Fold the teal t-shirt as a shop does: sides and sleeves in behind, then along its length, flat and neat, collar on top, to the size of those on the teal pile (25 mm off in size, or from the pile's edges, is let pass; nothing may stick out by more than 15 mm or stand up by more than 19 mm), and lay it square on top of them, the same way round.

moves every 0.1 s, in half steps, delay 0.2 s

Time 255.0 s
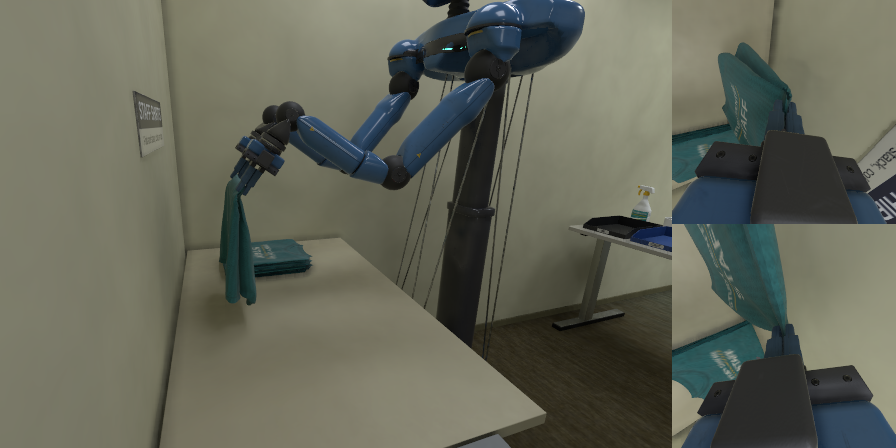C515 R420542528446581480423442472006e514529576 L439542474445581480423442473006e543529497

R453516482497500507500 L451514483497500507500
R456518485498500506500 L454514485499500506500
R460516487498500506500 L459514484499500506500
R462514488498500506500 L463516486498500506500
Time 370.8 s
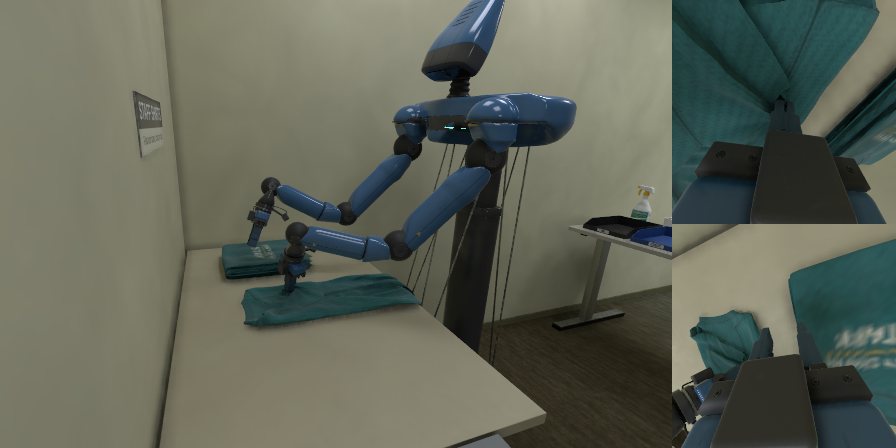C515 R425609560472590467467524591036e515584596 L465637529484595527441469574002e553588510

hold
hold
L501486492
L503472484501502503500
L504464480503504503500
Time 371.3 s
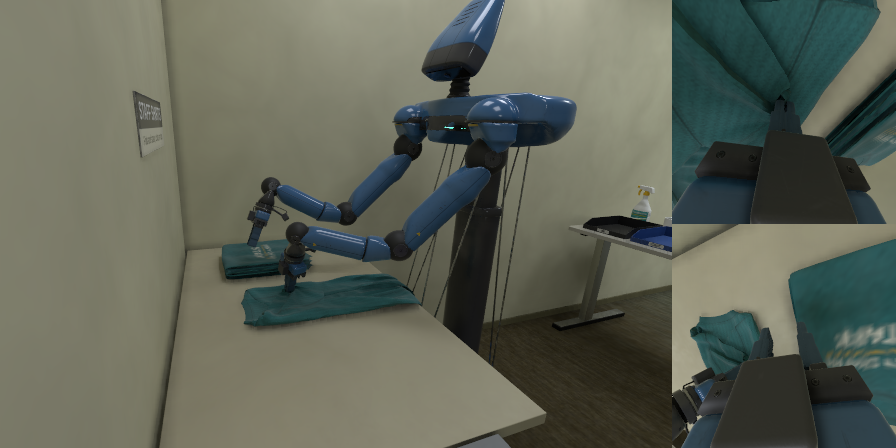C515 R425609560472590467467524591036e515584596 L465637529484595527441469574002e554588510

L506460476503504503500
L507456468502502505500
L507454464503504508500
L508450462503504508500
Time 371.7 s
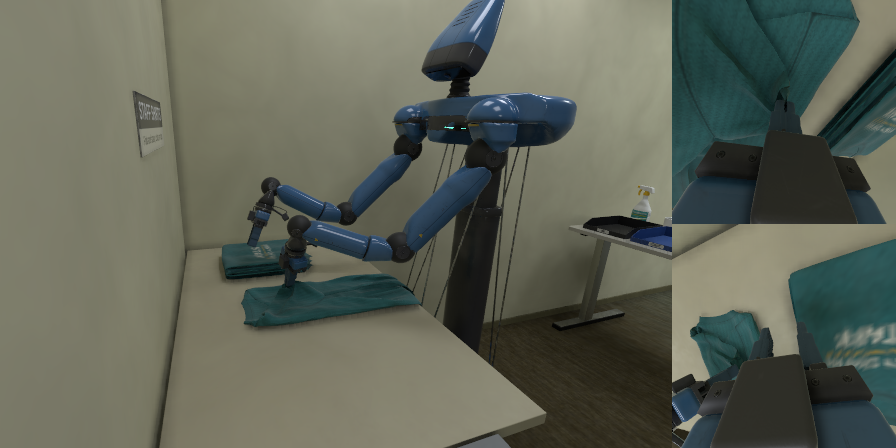C515 R425609560472590467467524591036e515584596 L466628524482594529444466575002e554588508

L511444459503502508500
L512442453504502511500
L512440448503502512500
L513442445503502512500
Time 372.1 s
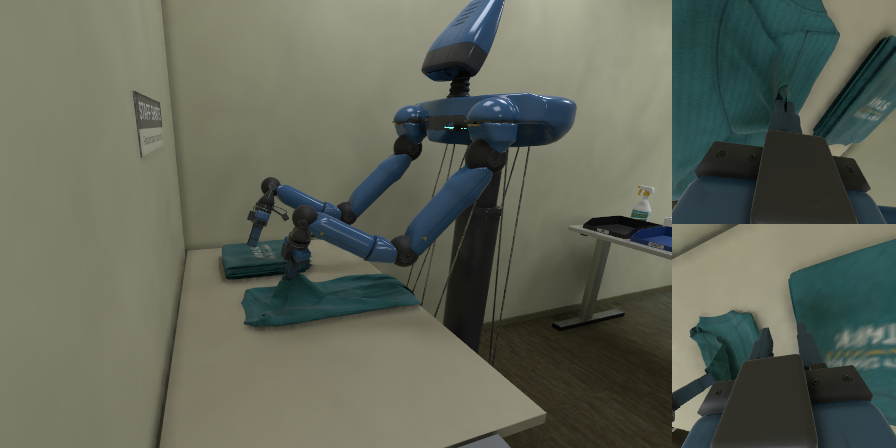C515 R425609560472590467467524591036e515584596 L468616515476592532448460575002e556590504

L516446444503502512500
L517456442504502511500
L516466439504502511500
L516474439504502511500
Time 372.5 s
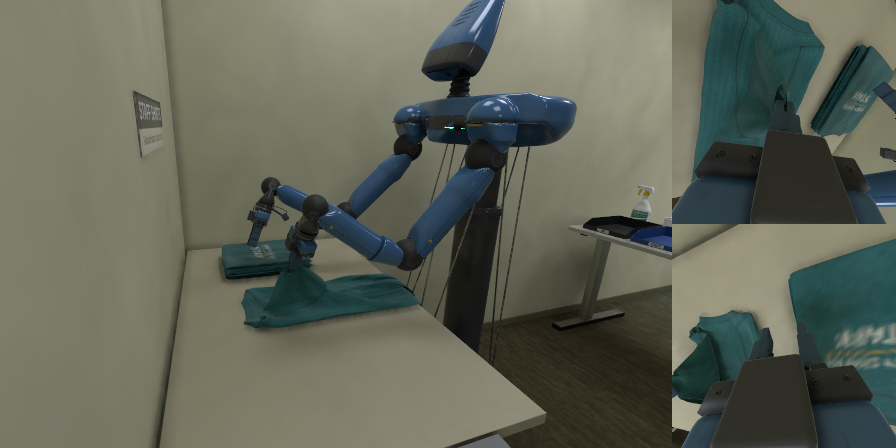C515 R425609560472590467467524591036e515584596 L471604502468588534453453575002e558591498

L518480443505502509500
L519484445505502509500
L519486445503502508500
L519488447504502506500
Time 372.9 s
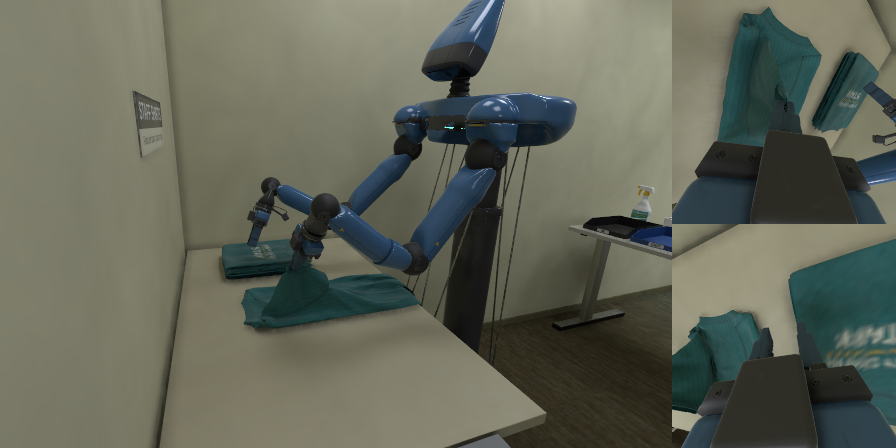C515 R425609560472590467467524591036e515584596 L475598489462584538458447574002e561591491

L516490453504502506500
L513494460502502505500
L509498469503502503500
L501502492
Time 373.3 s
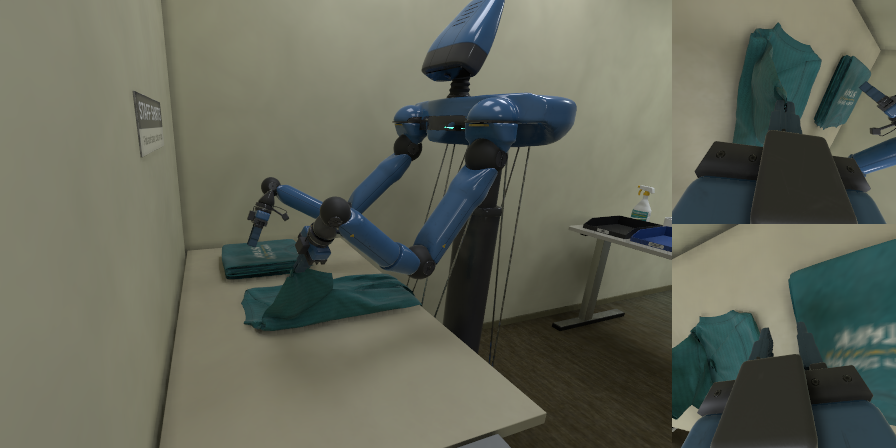C515 R425609560472590467467524591036e515584596 L479596477458581541462443573002e563591485

L494508513499500497500
L493512525498498495500
L492514529498498495500
L489516535498500495500
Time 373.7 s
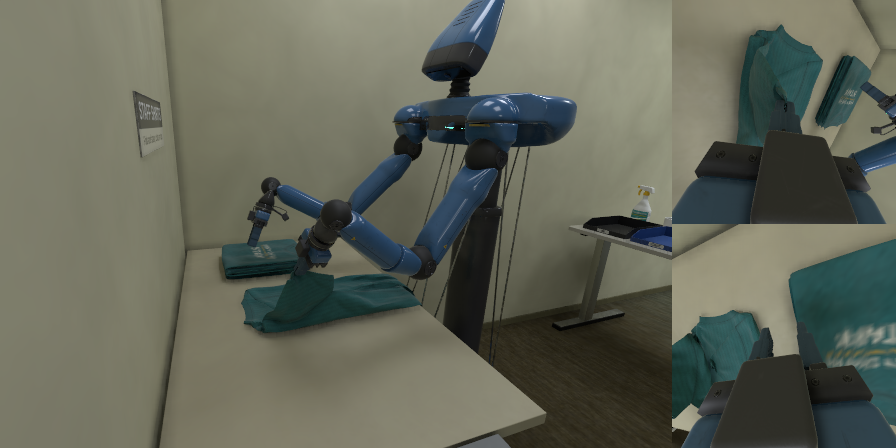C515 R425609560472590467467524591036e515584596 L478597477459581541462443573002e564591483

L489520536498500495500
L488522538499498493500
L487524540499498493500
L486524542497498492500
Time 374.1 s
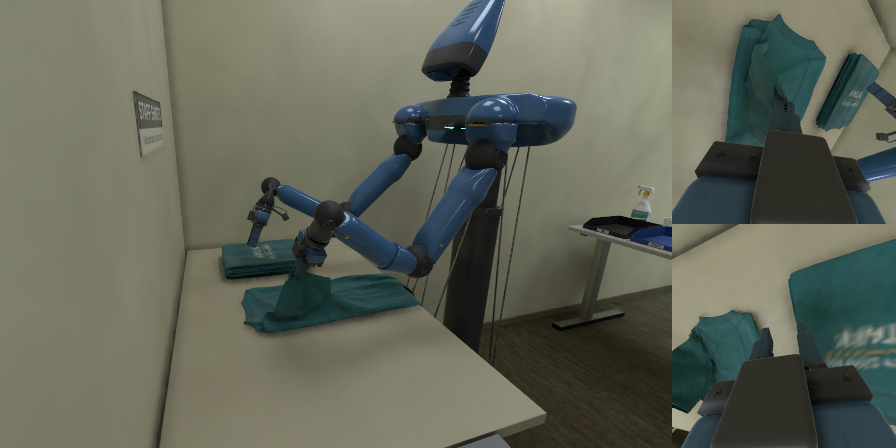C515 R425609560472590467467524591036e515584596 L476602484462584540459446574002e563591487

L488526543497498492500
L489530545496500494500
L489534545496500494500
L487534545495498491500
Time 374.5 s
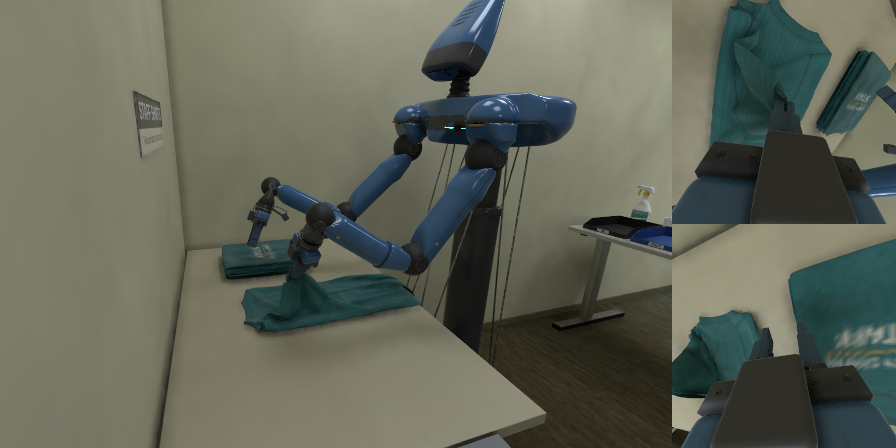C515 R425609560472590467467524591036e515584596 L473608494467587537455451574002e561592492

L487534545495500491500
L488534543495500491500
L489534541495498491500
L490536539497498492500
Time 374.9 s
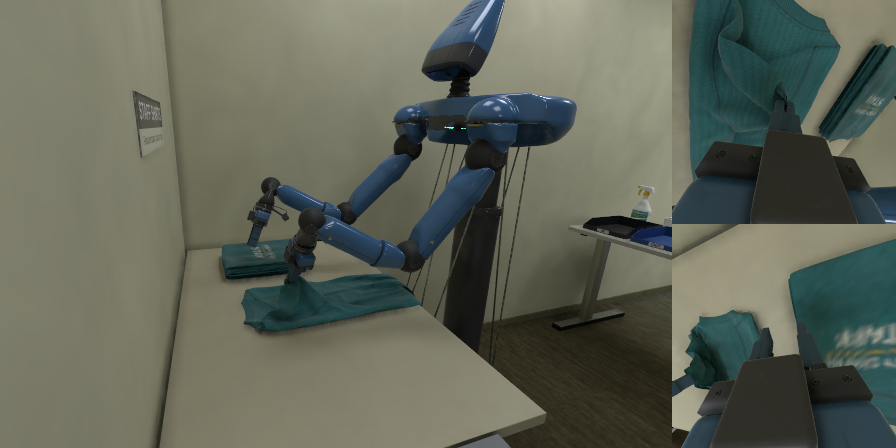C515 R425609560472590467467524591036e515584596 L470616504473590534452457576002e560592498

L490536537496500494500
L490536533496500494500
L492536529496498494500
L494534528496496494500
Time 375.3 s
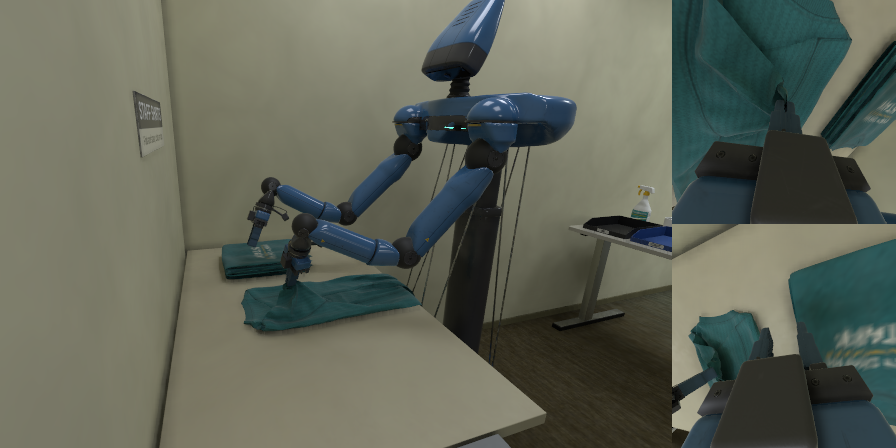C515 R425609560472590467467524591036e515584596 L468624513478593531449462577002e558591502

L495532526496498494500
L496530524498498495500
L497526518498498495500
L497524516
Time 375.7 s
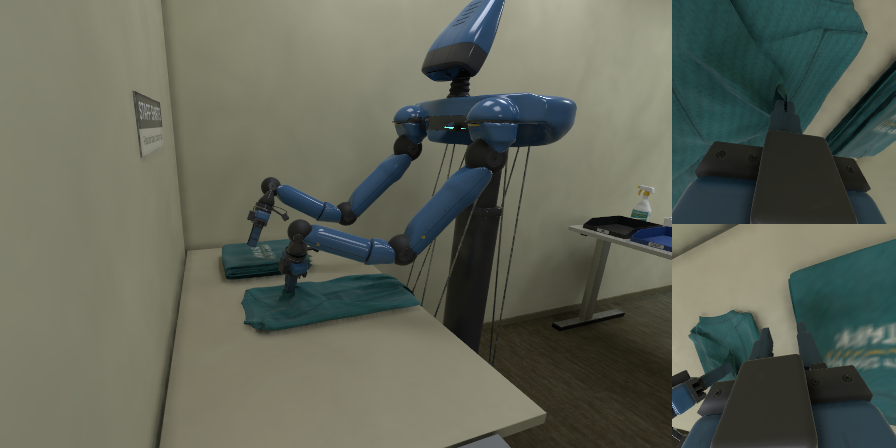C515 R425609560472590467467524591036e515584596 L466632519482594528446467577002e556589505

L498520514499498497500
L499510508
hold
hold
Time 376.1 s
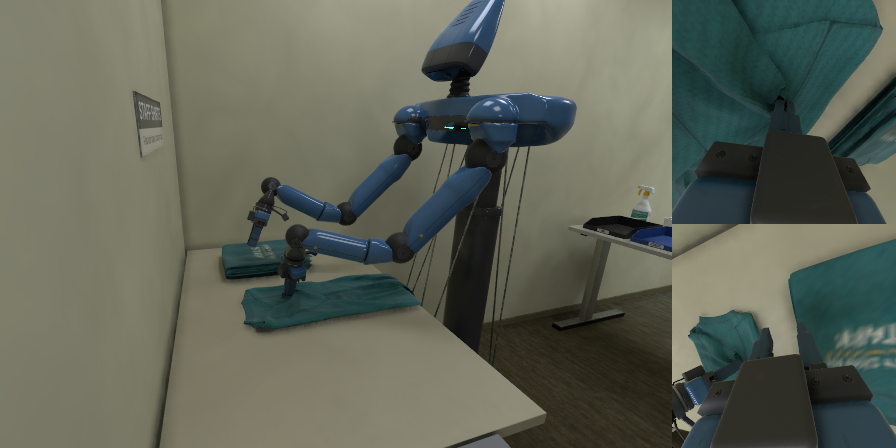C515 R425609560472590467467524591036e515584596 L465637522484595527444469577002e554588507

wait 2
L501506498
L501510498500500500514
L500508500500500500506
L499504502500500500512
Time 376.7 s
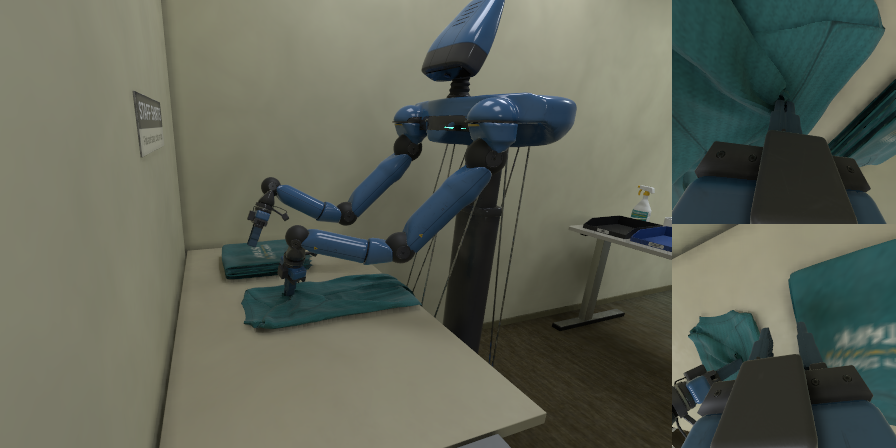C515 R425609560472590467467524591036e515584596 L465638522484595527444469577002e554588507

L500500504
L501498507
L500498511
L499498513
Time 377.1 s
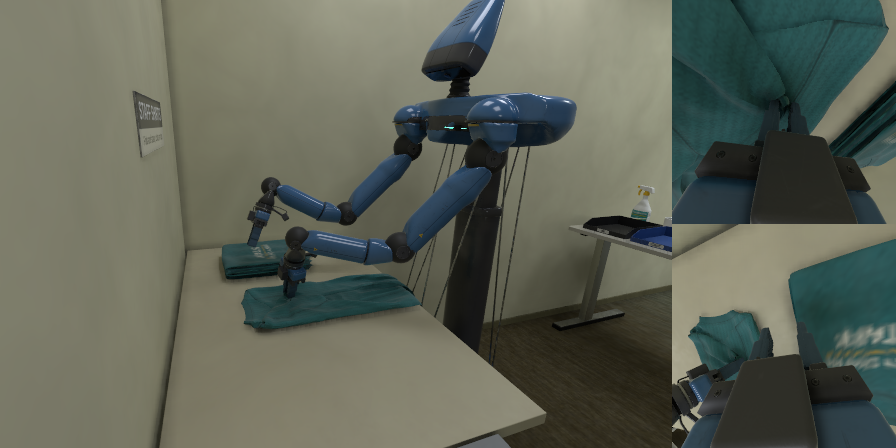C515 R425609560472590467467524591036e515584596 L465639522484595527444469577016e554588508

L498498514
L498498519
L499498517
L499494513
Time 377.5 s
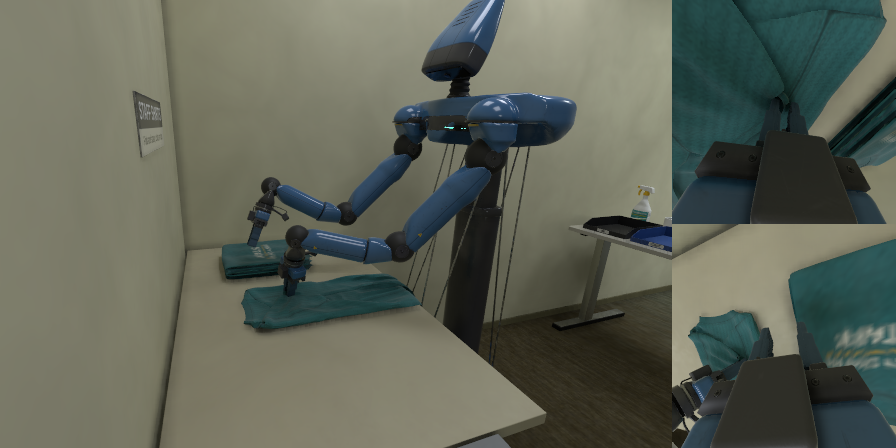C515 R425609560472590467467524591036e515584596 L465638526484595527444469577014e554588509

L499484508
L497474501500500500505
L498458488
L501448478500500500503
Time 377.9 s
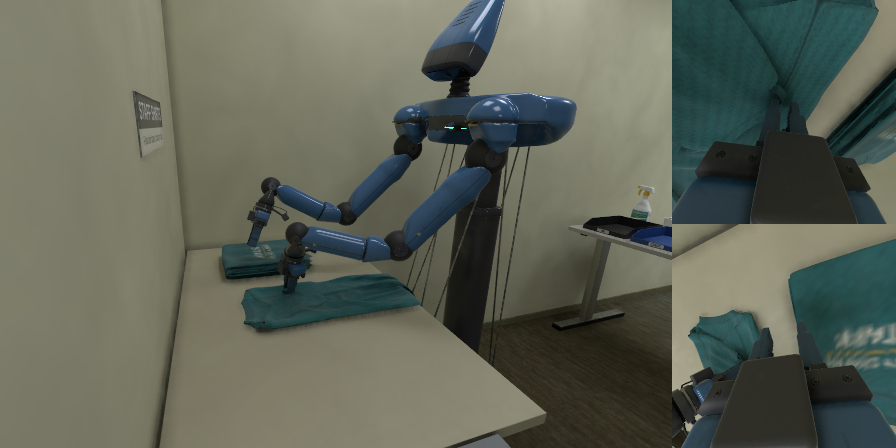C515 R425609560472590467467524591036e515584596 L465636528484595527444469577014e554588510

L499460471498502499500
L498476469496504500500
L495482467495504502500
R501500498 L494482465495504502504
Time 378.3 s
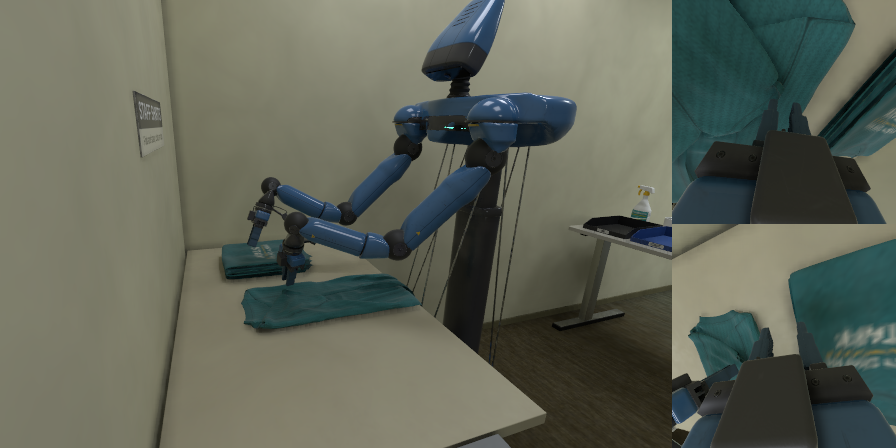C515 R425609560472590467467524591036e515584596 L464627523485595526444470577017e552586508

R503500488501500498500 L493484460495506502500
R507502479502498496500 L494486458495506502506
R509504474504498495500 L494488454495506502500
R511508470504500495500 L493488451493506501500
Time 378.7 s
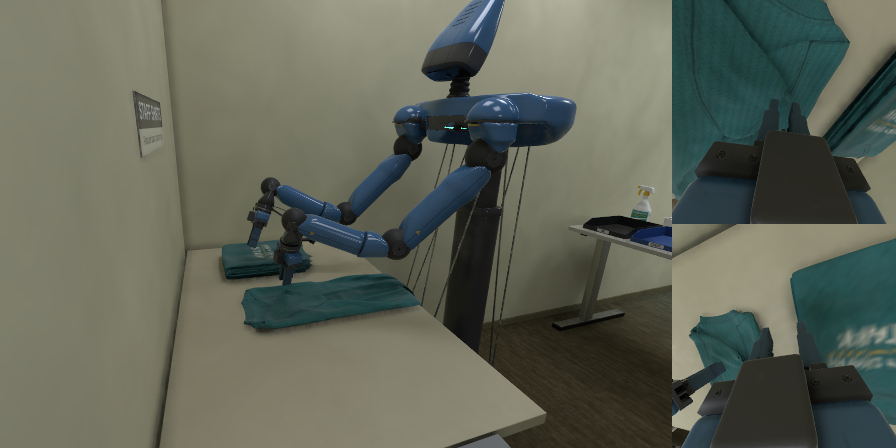C515 R426609558473590467467524591036e515584595 L463623515484596523448472581022e550585506

R511510465504498495500 L493490451492506503500
R510512463505498493500 L493492451492506503504
R510514461505498493500 L493496451493508501500
R510516461505498493500 L494500449493508501500
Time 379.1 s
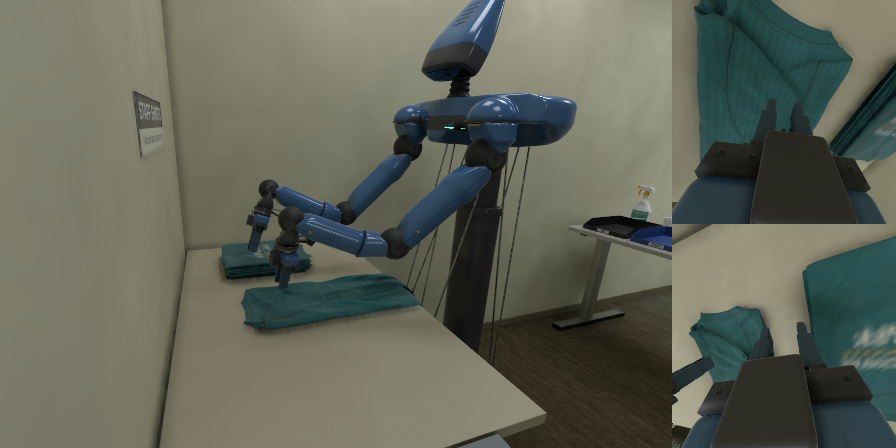C515 R428611551477592470467522592036e514583592 L461621504483597519453475584027e549583502

R510520461505498493500 L493502451495506502500
R510520461507498494500 L493502451495506502504
R510522463507498494500 L492504453493506501500
R511524465507498494500 L492508453493506501500
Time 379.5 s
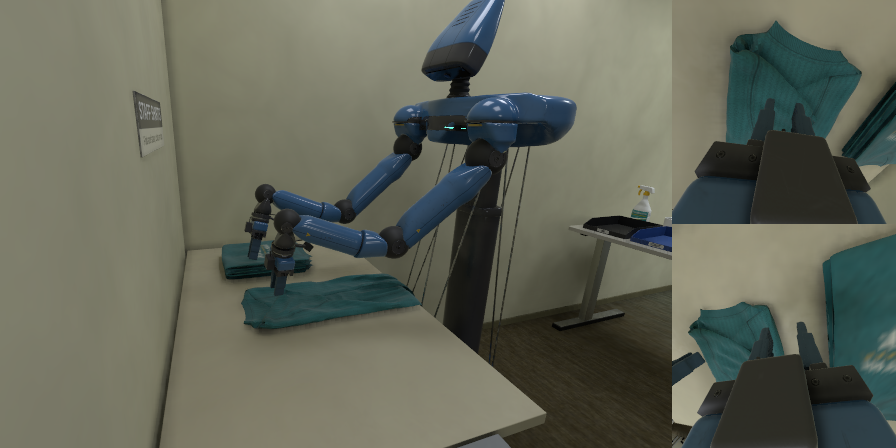C515 R430615542483595473467520592036e513580586 L460621493483597515458479588031e547581498

R509524469507500494500 L493510456493506501500
R506524470505500493500 L492510457493506501503
R505522474504498495500 L492510459495506502500
R506522476504498495500 L493512462496506500500
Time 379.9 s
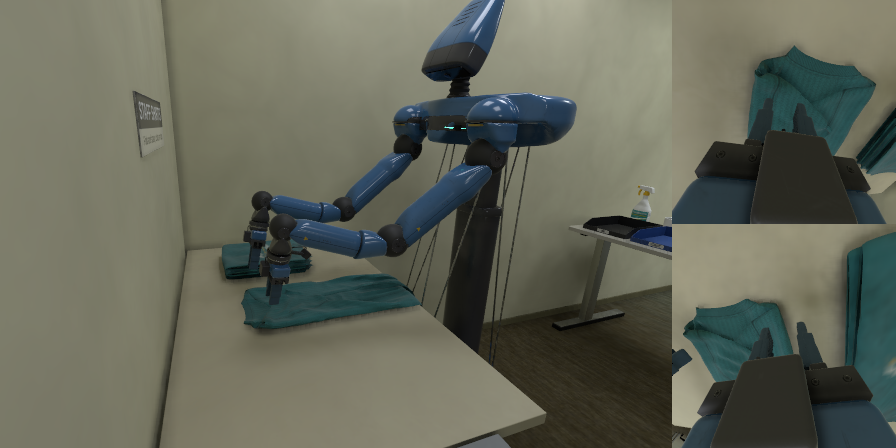C515 R432621534487597478467516593036e512576581 L458623482483598511462483591034e545578494

R504520480504500495500 L495514465496504500500
R505518485503500497500 L498512471495504502500
R503510493 L500506485
R501502498 L500500496500500500505
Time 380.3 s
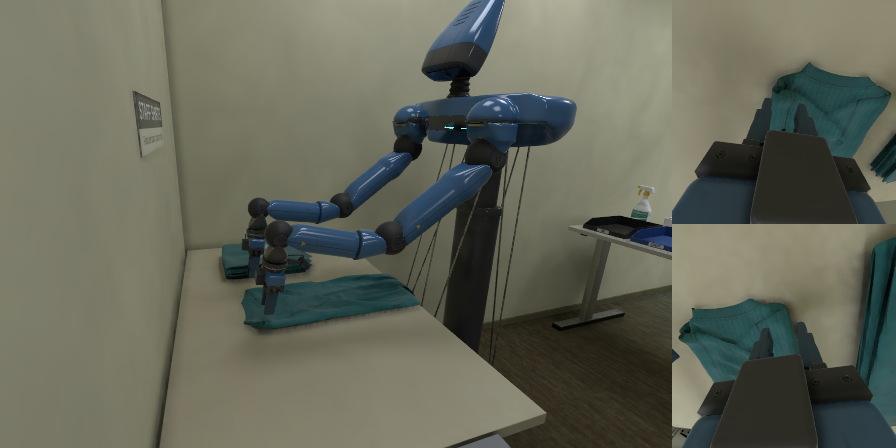C515 R433626529491598482467514593036e510571577 L456626474483598509466486593034e543575490

R500498500500500500500 L500498500500500500500
hold
hold
L502500501500500500497
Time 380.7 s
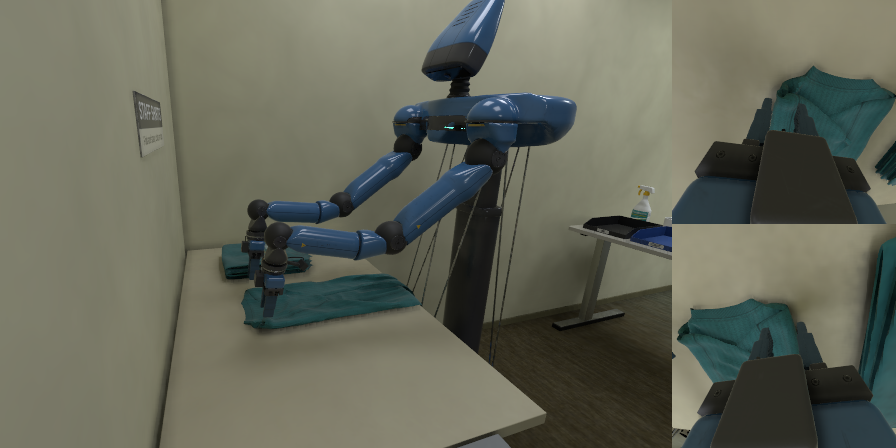C515 R433627529492598482467514593036e509570576 L456627473482598508467486593037e543575489

hold
L500500500
L500500500500500500507
L500498500
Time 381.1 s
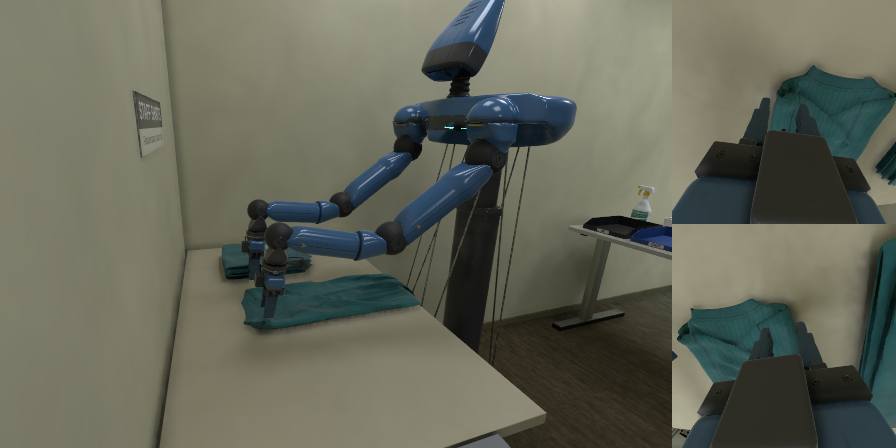C515 R433627529492598482467514593036e509570576 L456627473482598508467486593039e544575489

hold
hold
R499512502499500502500 L504512502499500502500
R499526502498500504500 L506524501498500504500
R502532501 L504530502
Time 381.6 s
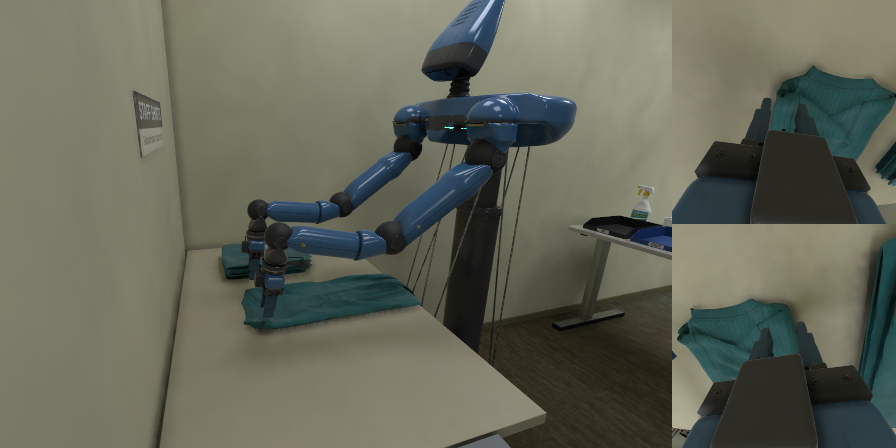C515 R433627529491598482467514593036e509570576 L456627473482598508467486593036e543575489

R500530500 L500532500
R498530499 L500534500
R498528499 L501530498
R500524500 L501524498
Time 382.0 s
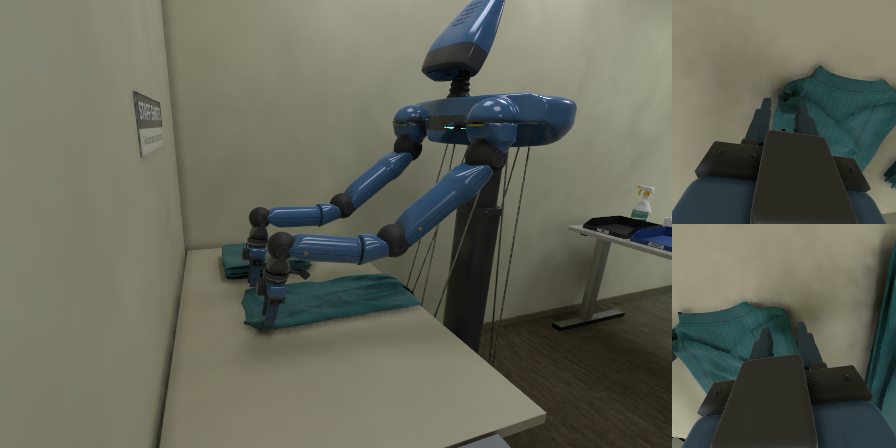C515 R433634529490598482466514593036e510572576 L457634473481598507467487593036e545577490

R502520501 L502518501
R502516501 L501514503
R502512501 L501512503
R500506500 L500508500
